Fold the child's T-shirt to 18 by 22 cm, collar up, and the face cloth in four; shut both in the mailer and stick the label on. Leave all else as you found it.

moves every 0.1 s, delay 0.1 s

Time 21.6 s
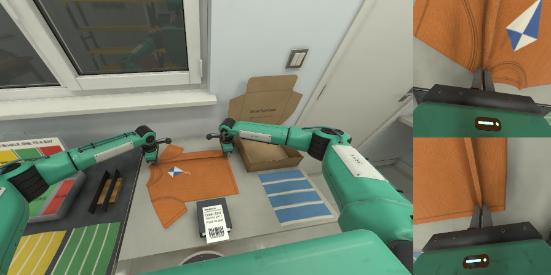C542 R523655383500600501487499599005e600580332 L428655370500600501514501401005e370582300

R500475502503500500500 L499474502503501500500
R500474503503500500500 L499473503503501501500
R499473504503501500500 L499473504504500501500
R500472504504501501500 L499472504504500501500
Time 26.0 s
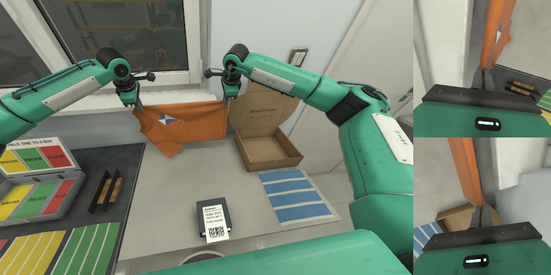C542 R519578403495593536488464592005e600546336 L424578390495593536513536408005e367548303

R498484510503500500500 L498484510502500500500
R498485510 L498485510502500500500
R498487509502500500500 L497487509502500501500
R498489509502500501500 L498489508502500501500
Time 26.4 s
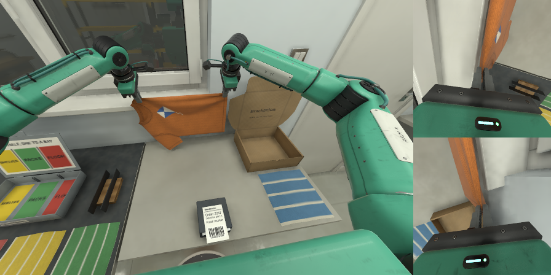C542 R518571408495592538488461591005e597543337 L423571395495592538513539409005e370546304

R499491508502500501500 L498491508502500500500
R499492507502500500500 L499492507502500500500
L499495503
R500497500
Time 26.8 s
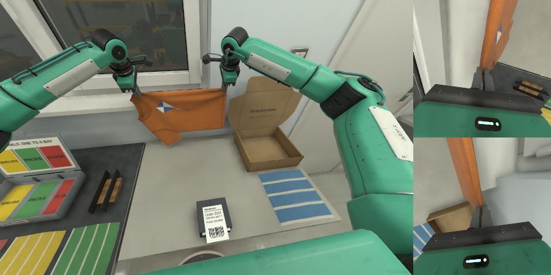C542 R517567412495591541488459590005e595542337 L422568399495591540512541410005e371544306

hold
hold
hold
hold
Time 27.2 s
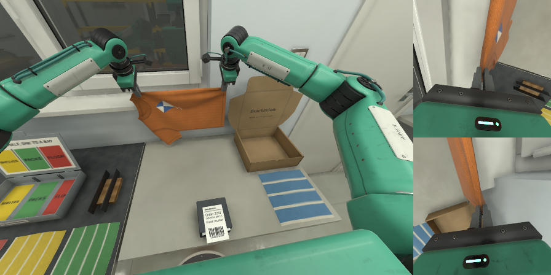C542 R517567412495591541488459590005e594541337 L422567400495591541512541410005e372544306

hold
hold
hold
hold
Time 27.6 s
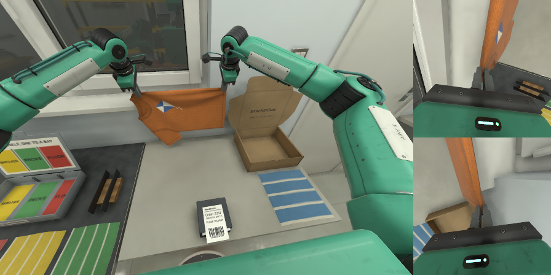C542 R517567412495591541488459590005e594541337 L422567400495591541512541410005e372544306

hold
hold
hold
hold
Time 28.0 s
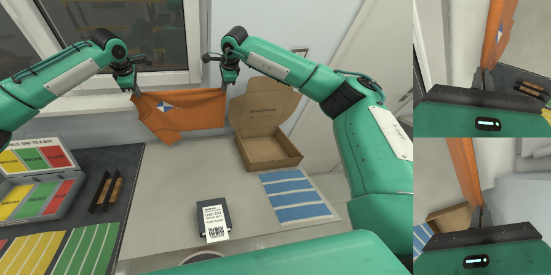C542 R517567412495591541488459590005e594541337 L422567400495591541512541410005e372544306

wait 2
R499503500 L500502500
R498507501 L499506501
R498508501 L498508502
R498508501 L498508501
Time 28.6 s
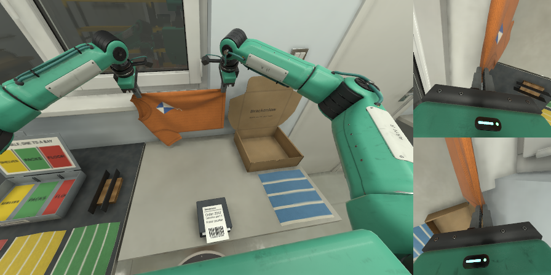C542 R517569413495591541488459590005e594542338 L422569400495591541512541410005e371545306

R499508500499499500500 L498507500
R499508499 L499507499
R500507498 L500507498
R500506497 L500506497e501501502
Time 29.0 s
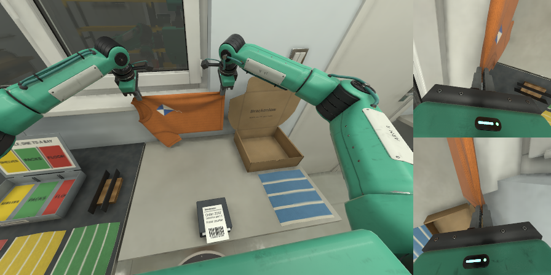C542 R516573413494592540487460591005e593544338 L421573401495591541512541410005e371547306

R501504495 L500505495
R501504492 L501504492500500500500
R502505489 L502504489
R502504487 L502504487
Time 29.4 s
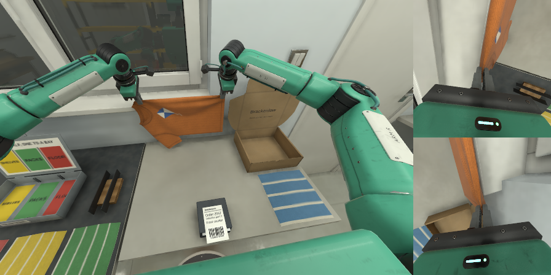C542 R516577411494591540487460591005e595546338 L421576399495591541512541410005e370548305

R503504485 L502504485
R502505484 L502505484
R502506485 L502506485
R502508486 L502507486
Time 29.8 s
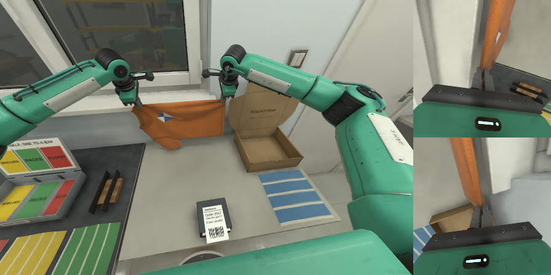C542 R517579405494591540487459591005e599547336 L422579393494591541512541410005e366550302

R502509486 L502509487
R502510486 L502511486
R503512486 L502512485
R503513485 L503512485
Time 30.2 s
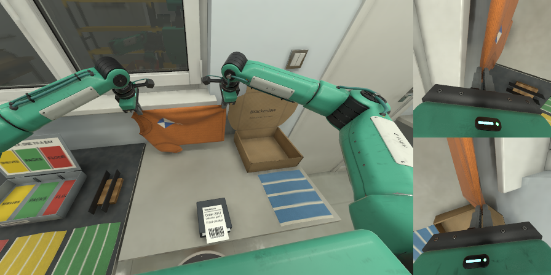C542 R517583400494591540487460591005e602549335 L422584387494591541512541410005e363552299

R502513485 L503513485e495505495
R502513485 L502514484e495505495
R502514484 L502514484e495506495
R502515483 L502515484e495506495
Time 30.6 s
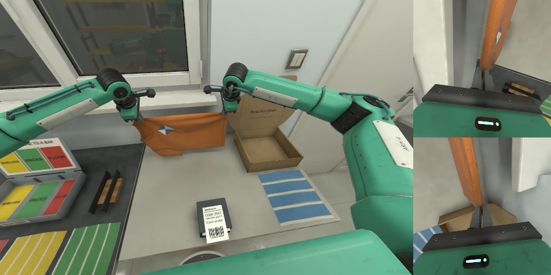C542 R518590394495591540487460591005e606552333 L424590381494591541512541410005e360555296

R503514484e501506499 L502514484e495507494
R503514484e508505496 L502514483
R503515483 L502515483499500500500
R503516482 L502516483
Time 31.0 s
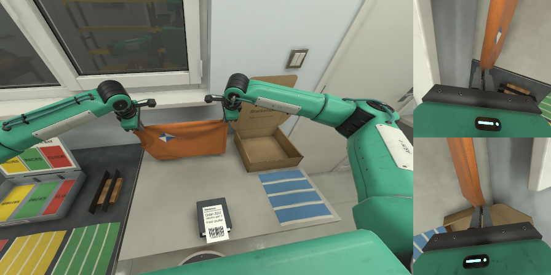C542 R519596387494591540487459591005e609555331 L424596374494591541512541410005e357557293

R503515483 L503515483
R502516483 L503516482
R502517482 L502516482
R503517482 L502516482
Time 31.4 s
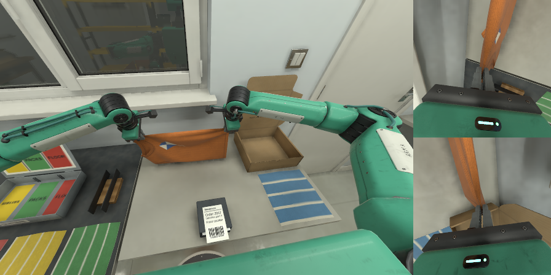C542 R520603380494591540487459591005e612558329 L425603367494591540512541409005e355560290

R503516482 L503517482
R503516482 L503517482
R503517482 L503517482
R503517482 L502516482
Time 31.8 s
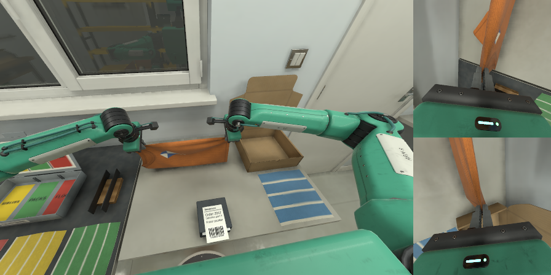C542 R521611373495591540487459591005e615562327 L426611360494591540512541409005e353564287

R503516482 L502516482
R503516482 L503516482
R502516482 L503516482e496504494
R502516482 L503516483
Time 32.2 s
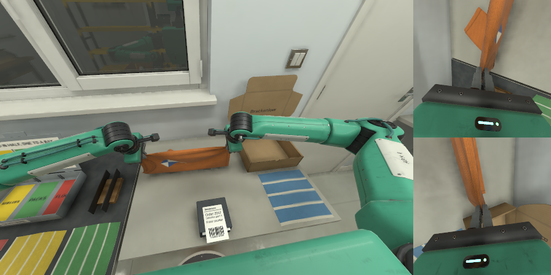C542 R522618365495591540487459591005e617566326 L427618353494591540512541409005e351568284

R503516483 L502515483
R503516484 L502516483
R502515483 L502516483
R502515483 L503515484
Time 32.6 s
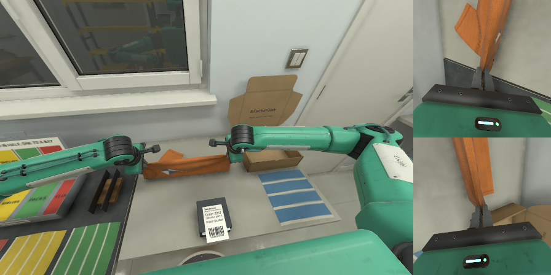C542 R523626358495591540487459591005e619569324 L428626346494591540512541409005e350570281

R503516483e503506497 L503515483
R503515484 L502515484
R502514484 L502515484
R502515484 L502515484
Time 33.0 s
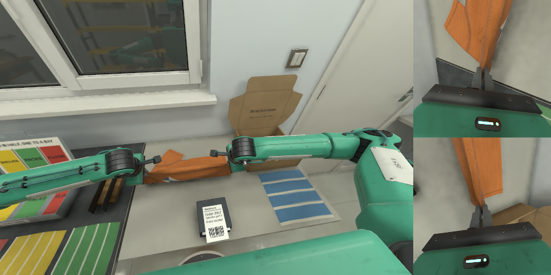C542 R524633352495591540487459590005e620572322 L429632339494591540512541409005e349574278

R503515485 L503515484
R503514485 L503514485
R503513485 L502513486
R502513486 L502513486
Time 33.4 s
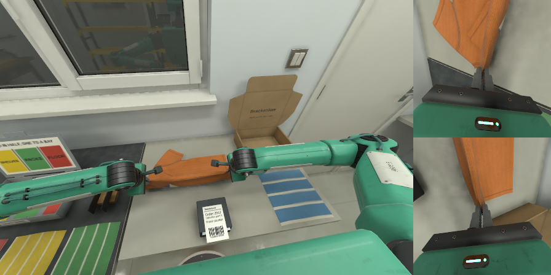C542 R525639345495591540487459591005e620577321 L430639333494591540512541409005e348577276

R502513486 L502513486
R502512487 L502512487
R502511487 L502511487
R502510488 L502510487
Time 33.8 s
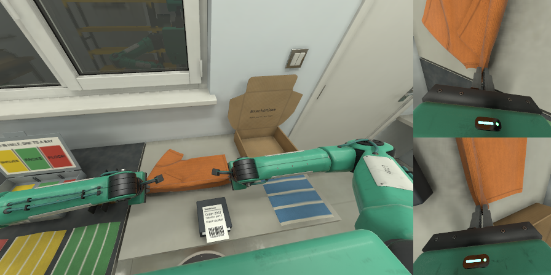C542 R526645340495591540487459590005e621580319 L431645327494591540512541409005e348581274

R502510488 L501509488
R502509489 L501509489
R502508489 L501508489
R502507489 L502508489
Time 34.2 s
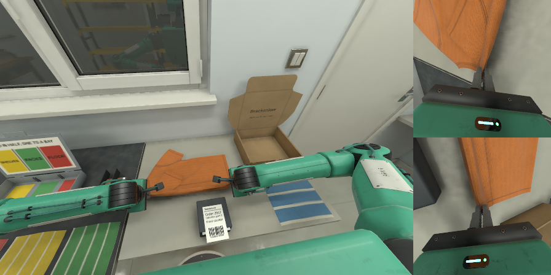C542 R526649335495591540487459591005e621584318 L431649323494591540512541409005e348583272

R501506490 L502507490
R501506491e500501499 L501506491e500501500
R501506492 L501505492
R501505493 L501504492
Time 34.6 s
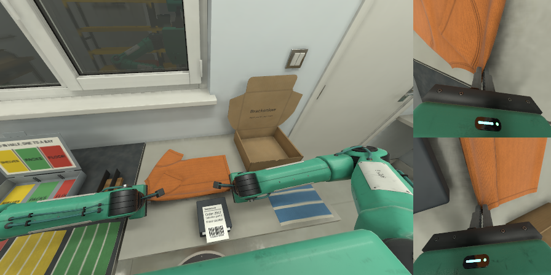C542 R527653331495591540488459590005e621586317 L432653319494591540512541410005e348585271

R502504492 L501504493
R501503493 L501503494
L501502496
hold
